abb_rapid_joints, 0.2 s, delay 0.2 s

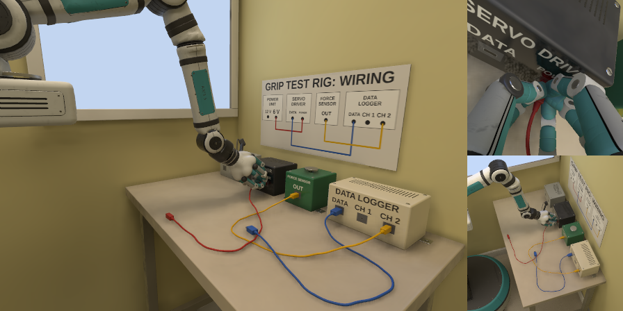R joints 4 62 106 5 -40 105, 709 -57 54, 78 -11 -61, -29 -93 -21, 3, tips 0 -7 142, 8 -2 143, 3 7 143, -4 13 144, -9 -10 143. Torso joints 794. Camera 100 -670 315, 61 77 -20, 79 -62 1
MoveAbsJ [3.9,61.8,106.0,4.7,-40.2,104.5], vmax, fine, tool0;
g_MoveTo 2.9;
Set_thumb [0.0,-6.6,142.5];
Set_index [8.3,-1.6,142.8];
Set_middle [3.5,7.0,143.3];
Set_ring [-4.3,13.3,144.4];
Set_little [-9.0,-9.6,143.3];
Set_torso [794.3];

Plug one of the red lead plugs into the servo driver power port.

MoveAbsJ [3.9,62.0,105.7,4.6,-40.5,104.6], vmax, fine, tool0;
g_MoveTo 24.6;
Set_thumb [0.0,13.5,126.5];
Set_index [-21.7,7.2,114.8];
Set_middle [-15.1,-20.4,112.9];
Set_ring [12.8,-17.9,113.9];
Set_little [20.2,8.5,114.7];
